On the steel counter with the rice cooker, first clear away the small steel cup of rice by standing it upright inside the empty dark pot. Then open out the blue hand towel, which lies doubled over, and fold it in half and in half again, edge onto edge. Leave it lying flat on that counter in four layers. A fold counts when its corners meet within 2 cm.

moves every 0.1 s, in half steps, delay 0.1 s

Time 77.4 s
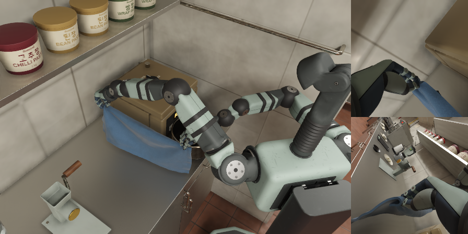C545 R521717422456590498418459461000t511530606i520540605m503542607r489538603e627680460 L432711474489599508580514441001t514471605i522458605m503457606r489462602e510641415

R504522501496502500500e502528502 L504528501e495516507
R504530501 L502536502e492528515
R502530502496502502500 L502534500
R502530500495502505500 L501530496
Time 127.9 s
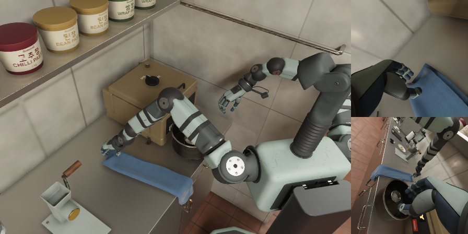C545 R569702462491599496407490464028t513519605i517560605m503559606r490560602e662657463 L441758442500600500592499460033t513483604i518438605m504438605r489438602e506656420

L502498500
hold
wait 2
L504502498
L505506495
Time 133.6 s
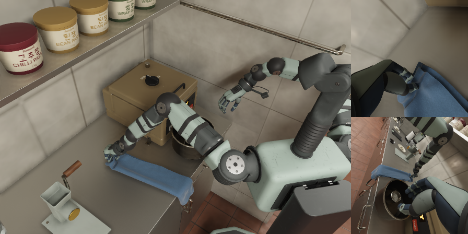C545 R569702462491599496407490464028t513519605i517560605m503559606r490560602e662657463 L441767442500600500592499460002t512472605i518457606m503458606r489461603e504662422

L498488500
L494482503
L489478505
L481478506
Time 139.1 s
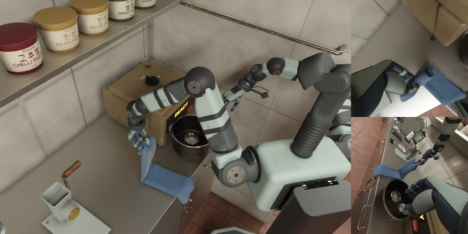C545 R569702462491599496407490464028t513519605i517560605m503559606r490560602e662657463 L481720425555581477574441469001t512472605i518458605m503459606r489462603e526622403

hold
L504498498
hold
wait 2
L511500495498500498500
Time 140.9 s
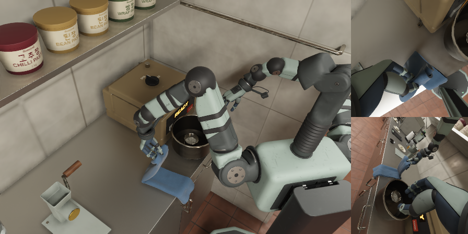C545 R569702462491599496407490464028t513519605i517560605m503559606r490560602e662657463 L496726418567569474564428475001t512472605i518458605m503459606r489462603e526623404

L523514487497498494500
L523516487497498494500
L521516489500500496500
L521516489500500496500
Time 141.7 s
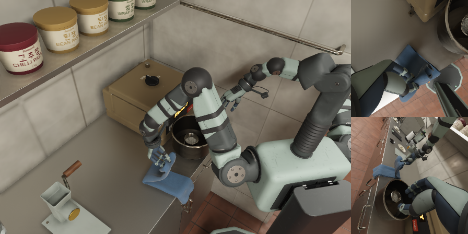C545 R569702462491599496407490464028t513519605i517560605m503559606r490560602e662657463 L504733414572564472560423478001t512472605i518458605m503459606r489462603e524625406

L519518490500500496500
L519520490
L517520490500500498500
L517520490
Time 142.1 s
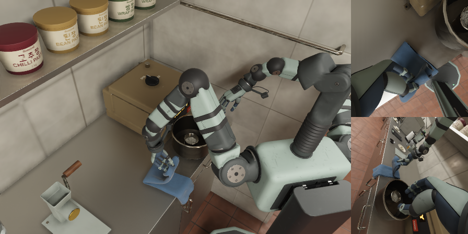C545 R569702462491599496407490464028t513519605i517560605m503559606r490560602e662657463 L508738412573562472558421478001t512472605i518458605m503459606r489462603e521627408

L517520492498500498500
L517522492
L517522492500498498500
L515522492
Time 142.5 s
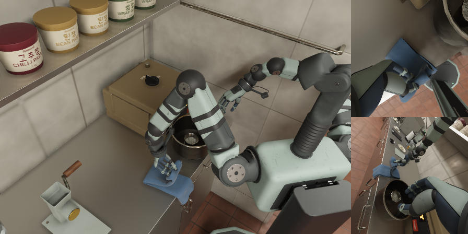C545 R569702462491599496407490464028t513519605i517560605m503559606r490560602e662657463 L511743410574561472557421479001t512472605i518458605m503459606r489462603e520629410

L515522490
L513522492
L513522492
L513522492
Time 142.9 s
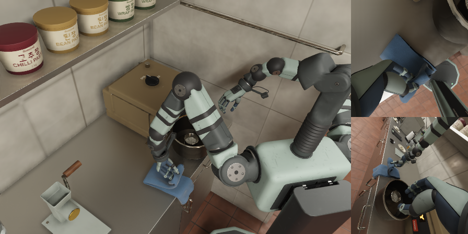C545 R569702462491599496407490464028t513519605i517560605m503559606r490560602e662657463 L513748409575560472557420479001t512472605i518458605m503459606r489462603e517632411

L513522494500500502500
L513524494
L511522495500500502500
L507512495
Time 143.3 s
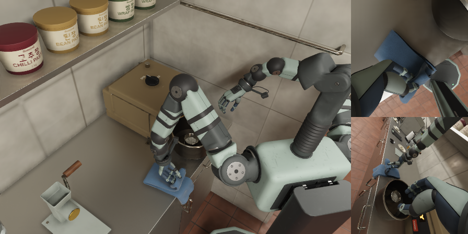C545 R569702462491599496407490464028t513519605i517560605m503559606r490560602e662657463 L516753408574561472557421479001t512472605i518458605m503459606r489462603e515636414

hold
hold
hold
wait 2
L500500500
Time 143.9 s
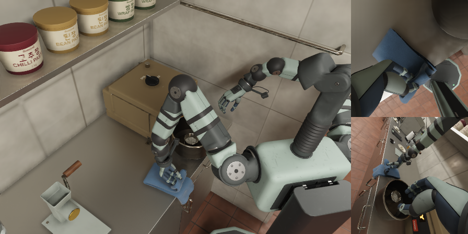C545 R569702462491599496407490464028t513519605i517560605m503559606r490560602e662657463 L516754408574561472558421479001t512472605i518458605m503459606r489462603e514637414

hold
L502500500
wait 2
L502492500t503475490i499513495m501508496
L502486502500500498500t505463481i498520490m501512493
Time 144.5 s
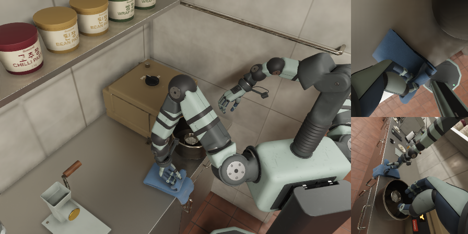C545 R569702462491599496407490464028t513519605i517560605m503559606r490560602e662657463 L516754408574561472558421479001t512472605i518458605m503459606r489462603e514637414

L504486503500500496500t507458474i498524486m501514491
L502488504500500496500i500524486
L502492504500500496500t504467482i499516491m500508494r500497500
Lt501486494i500502497m500497498r500494499
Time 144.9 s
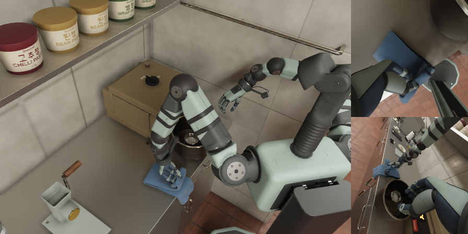C545 R569702462491599496407490464028t513519605i517560605m503559606r490560602e662657463 L516752409575560472556420479000t513470605i517458605m504460605r489462603e515636414

Lt500500499i500490501m500490500r499487501
L504498498t499503500i500492500m500490500r500490500
Lt499504500i499494499m500492500r501492500
Lt499504501m500496500
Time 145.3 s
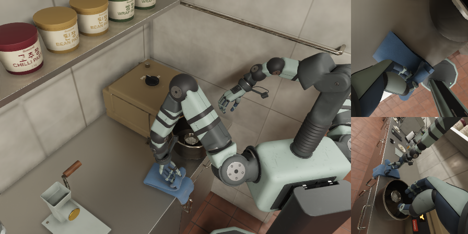C545 R569702462491599496407490464028t513519605i517560605m503559606r490560602e662657463 L516752409576559472555419479006t513470604i518450606m504451605r489452603e515636413

Lt500501500i500500499m499500500
Lt500503500i500498500m500499500r500497500
L504500498500500498500t500505500i500495501m500495500r500494500
L506498497498500496500t500509500i500492501m500491500r500491500
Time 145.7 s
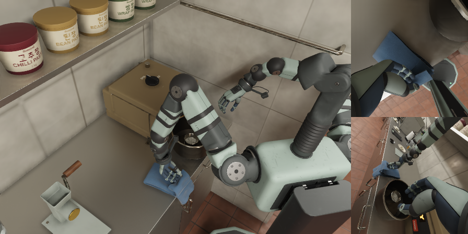C545 R569702462491599496407490464028t513519605i517560605m503559606r490560602e662657463 L516752409576559472555419479012t513473604i518448605m503448605r490448602e515636413

L509498495498500496500t500509500i500492500m500491500r500491500
L509498495
L511498495500500496500i500497500
L513496494499500494500
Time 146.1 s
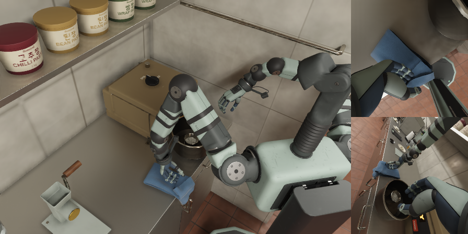C545 R569702462491599496407490464028t513519605i517560605m503559606r490560602e662657463 L517752409577557471553418480031t512482604i518439605m503439605r490438602e515636414

L515496494
L515498494498500496500
L517498492498500496500
L519498492498500496500
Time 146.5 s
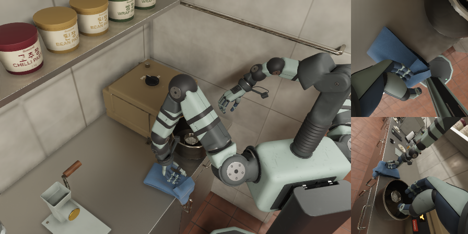C545 R569702462491599496407490464028t513519605i517560605m503559606r490560602e662657463 L520751407579553470550415482033t512483604i518438605m503438605r490437602e514637414

L519498492500500496500
L521498491500500496500
L521498489498500496500
L519500492498500496500
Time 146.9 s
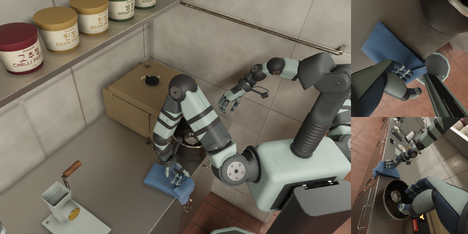C545 R569702462491599496407490464028t513519605i517560605m503559606r490560602e662657463 L524751406581550470547414482033t512483604i518438605m503438605r490437602e515637414

hold
L506498497
hold
hold
L471484510505506509500
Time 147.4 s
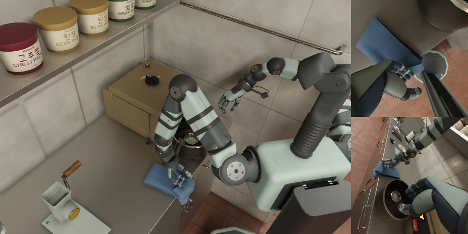C545 R569702462491599496407490464028t513519605i517560605m503559606r490560602e662657463 L526751405582549469546413483033t512483604i518438605m503438605r490437602e514637414

L442470521508514519500
L444474521511520523500
L460484517511526523500
L469492514511528523500
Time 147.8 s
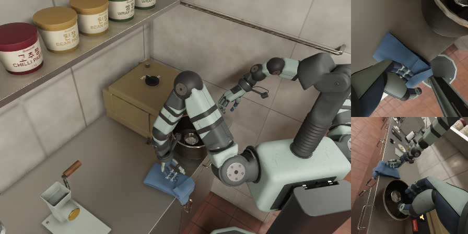C545 R569702462491599496407490464028t513519605i517560605m503559606r490560602e662657463 L517747408573559465553419474033t512483604i518438605m503438605r490437602e519632413

L475494511513528521500
L479496507512530519500
L482496504512530517500
L484498504514530514500
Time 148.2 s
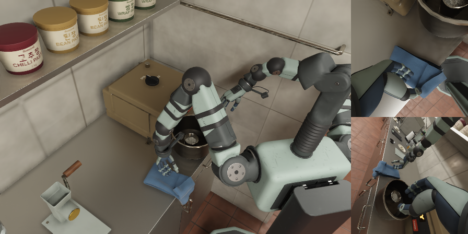C545 R569702462491599496407490464028t513519605i517560605m503559606r490560602e662657463 L510746411554572457557431455033t512483604i518438605m503438605r490437602e525630415

L487500506516530512500
L489502505518530512500
L490502503518532512500
L492504503517532510500
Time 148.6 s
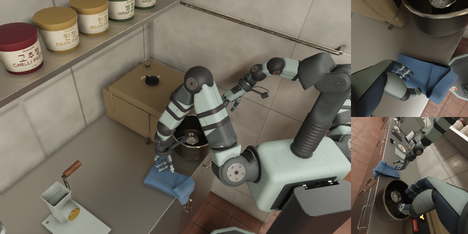C545 R569702462491599496407490464028t513519605i517560605m503559606r490560602e662657463 L506747413537582456551443436033t512483604i518438605m503438605r490437602e526629414

L494504501517530510500
L494506501517530510500
L494506501517530508500
L496506499519530508500
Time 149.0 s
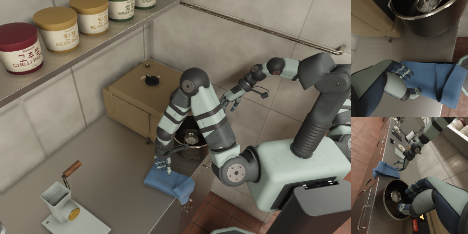C545 R569702462491599496407490464028t513519605i517560605m503559606r490560602e662657463 L503748414520589460538455419033t512483604i518438605m503438605r490437602e522629411

L496506499519532508500
L498508498519532508500
L500508498519532506500
L500510498519532504500
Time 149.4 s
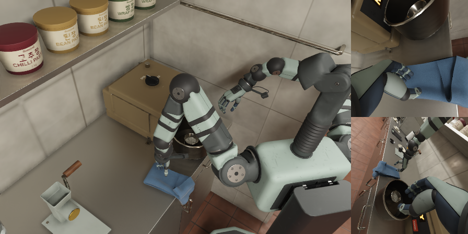C545 R569702462491599496407490464028t513519605i517560605m503559606r490560602e662657463 L501750414507595470519469407033t512483604i518438605m503438605r490437602e514630405

L500510498519532504500
L502512498518532502500
L502514498518532500500
L501514496518532498500
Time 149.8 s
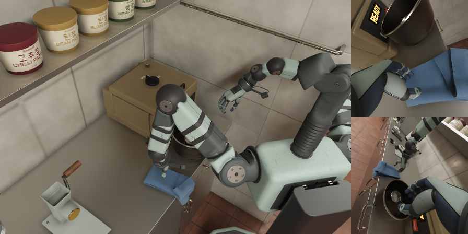C545 R569702462491599496407490464028t513519605i517560605m503559606r490560602e662657463 L501753414499598482497482402033t512483604i518438605m503438605r490437602e504635396

L501516496518532498500
L501518496518532496500
L501518496515530494500
L502510498510518497500
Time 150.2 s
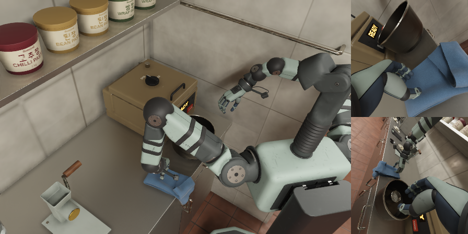C545 R569702462491599496407490464028t513519605i517560605m503559606r490560602e662657463 L501757414499600496473496404033t512483604i518438605m503438605r490437602e496642390

L502502498504506500500
hold
hold
hold
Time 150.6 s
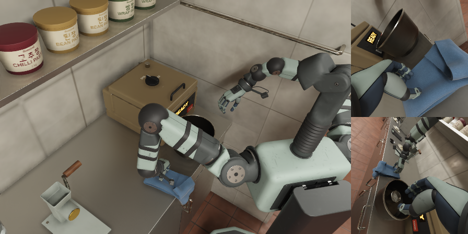C545 R569702462491599496407490464028t513519605i517560605m503559606r490560602e662657463 L501759414500600500465500406033t512483604i518438605m503438605r490437602e493645388

L502502498
L502508500
L502510500
L502508498
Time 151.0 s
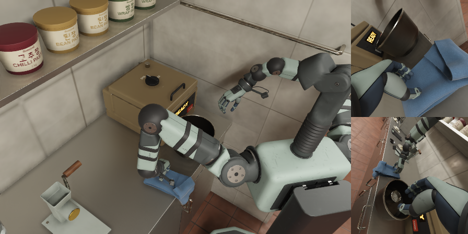C545 R569702462491599496407490464028t513519605i517560605m503559606r490560602e662657463 L501759414500600500465500406033t512483604i518438605m503438605r490437602e493646388

L504508498
L504508498
L502508498
L502508498
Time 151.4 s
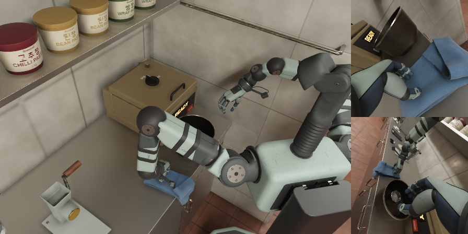C545 R569702462491599496407490464028t513519605i517560605m503559606r490560602e662657463 L501762414500600500465500406033t512483604i518438605m503438605r490437602e491648388

L502508500
L502508500
L502510498
L502510498
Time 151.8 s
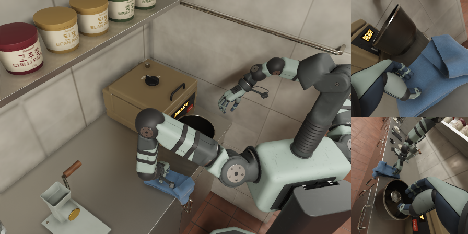C545 R569702462491599496407490464028t513519605i517560605m503559606r490560602e662657463 L501764414500600500465500406033t512484604i518438605m503438605r490437602e490651387

L502508498
L502498498
hold
hold
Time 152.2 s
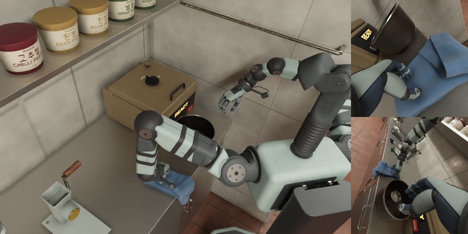C545 R569702462491599496407490464028t513519605i517560605m503559606r490560602e662657463 L501765414500600500465500406033t512483604i518438605m503438605r490437602e490651387

Lm500500501
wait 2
L506498497
L517500494t501500501
L529500488
